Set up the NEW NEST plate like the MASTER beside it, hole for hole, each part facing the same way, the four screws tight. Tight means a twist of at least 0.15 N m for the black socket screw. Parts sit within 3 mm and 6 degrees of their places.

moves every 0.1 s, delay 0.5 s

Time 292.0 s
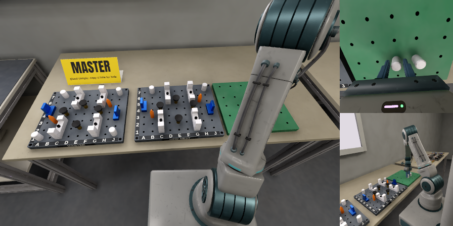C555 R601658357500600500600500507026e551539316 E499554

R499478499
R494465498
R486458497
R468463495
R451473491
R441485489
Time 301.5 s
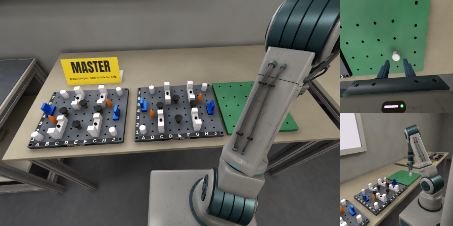C555 R616644358500600500600500506037e556538314 E499554

R500523500
R499516500
R500509500
hold
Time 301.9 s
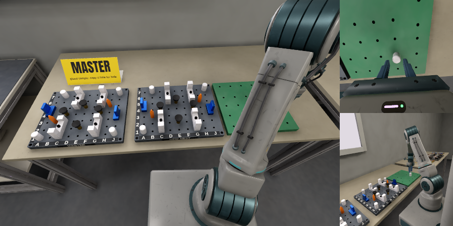C555 R616649358500600500600500507037e557540316 E499554

R500501500500500500463
hold
hold
hold
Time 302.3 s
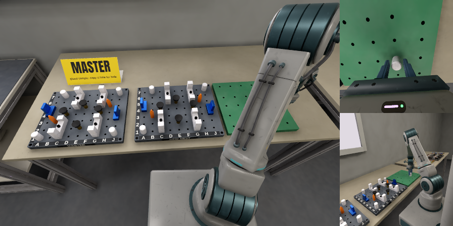C555 R616658358500600500600501507037e559543320 E499554

R500498500
R500489500
R499477499
R493463497
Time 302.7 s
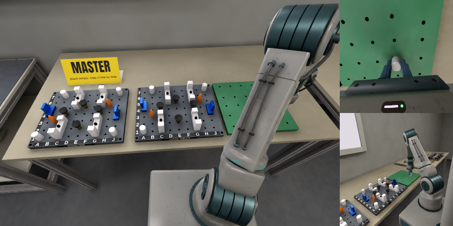C555 R616658358500600500600500507025e559544320 E499554

R484457495
R466463490
R449474485
R439486482
R436494481
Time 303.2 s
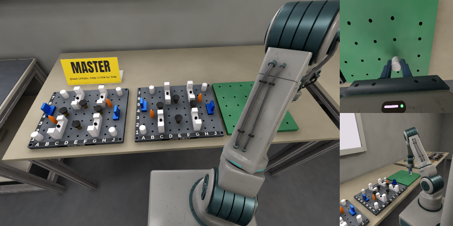C555 R616652358500600500600500506025e558542318 E499554

R436499481
R436500481
R436503481
R439508482
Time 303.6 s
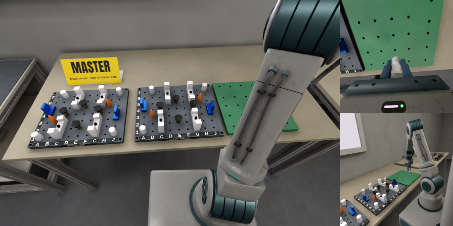C555 R600638353500600500600500507025e548531304 E499554

R447516484
R458522488
R473526493
R487527496
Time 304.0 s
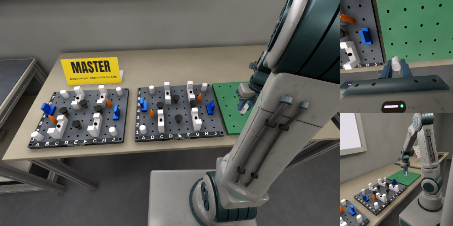C555 R572637345500600500600500506025e539524286 E499554

R496522499
R500515500
R500507500
hold
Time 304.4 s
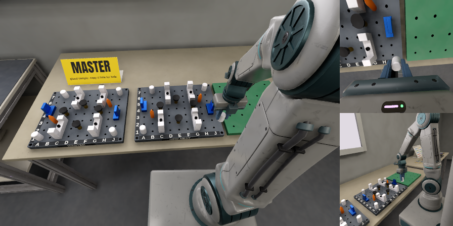C555 R552644339500600500600500507025e537523279 E499554

hold
hold
hold
hold
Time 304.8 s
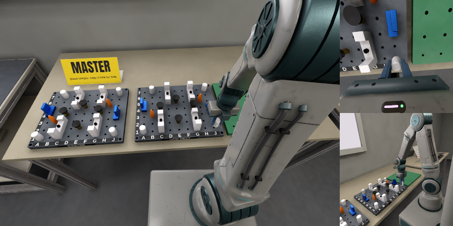C555 R550653338500600500600500507025e535524286 E499554

hold
R500501500
R499502499
R499504499
R500505500
R500506500e495502507
R500505500
R500505500
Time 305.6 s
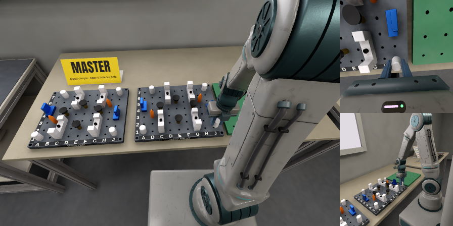C555 R550653338500600500600500507025e535524287 E499554

R501506500
R500506500
R500505500
hold
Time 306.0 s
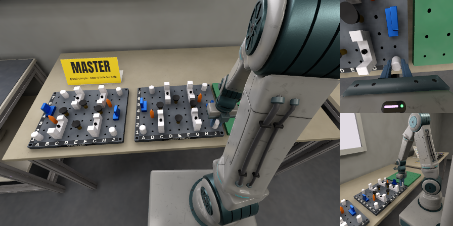C555 R549655338500600500600500507025e534525289 E499554

hold
R500501500500500500515
R500501500500500500510
hold
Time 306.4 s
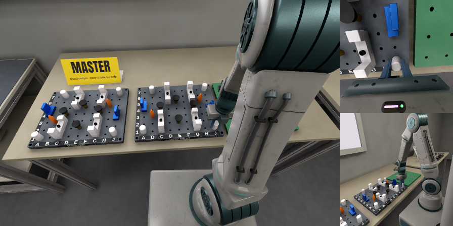C555 R550658338500600500600500507025e533526292 E499554

hold
R500499500
R500495500
R500490500
R500482500
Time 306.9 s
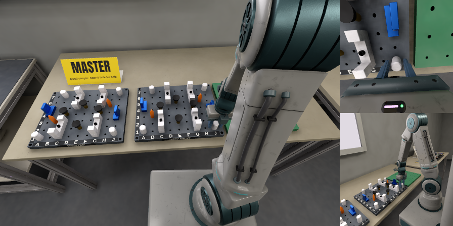C555 R550658338500600500600500507035e533526292 E499554

R500475500
R500468499
R501463499500500500515
R503458498
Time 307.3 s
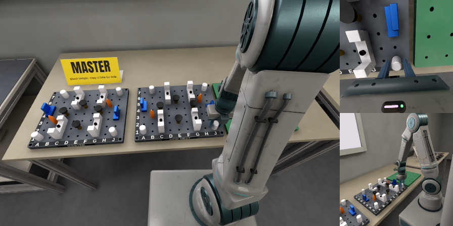C555 R550657338500600500600500507035e533526291 E499554

R508456495
R517457491
R526460486
R534465481
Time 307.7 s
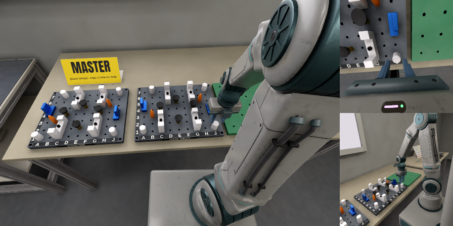C555 R549645338500600500600500507035e535523281 E499554

R538471479
R541477477
R542481477
R542484477
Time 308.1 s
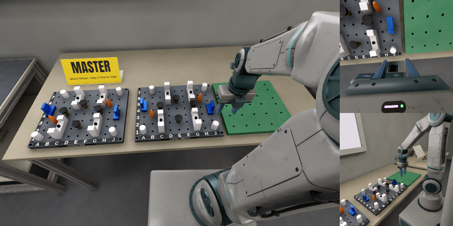C555 R556625334500600500600500506050e542522259 E499554

R540488478
R537491480e504502492
R532493482
R527494485
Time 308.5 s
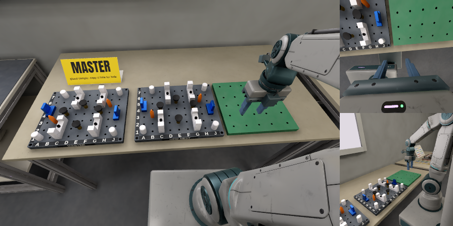C555 R571615326499600500600501507050e545523250 E499554

R522496488
R515497492
R509499495
R504500498
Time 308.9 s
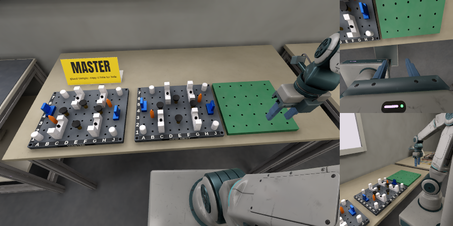C555 R589610316499600500600501507050e546524244 E499554

hold
hold
hold
hold
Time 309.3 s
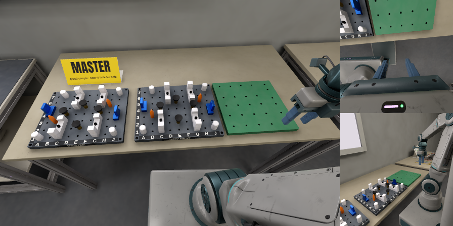C555 R595608313499600500600501507050e546524244 E499554

hold
hold
hold
hold
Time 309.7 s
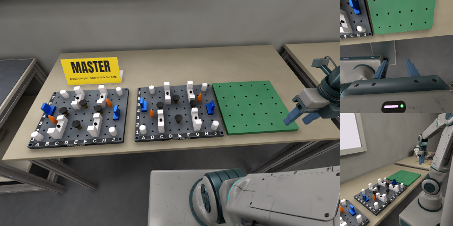C555 R596608312500600500600500507050e546524244 E499554

hold
hold
hold
hold
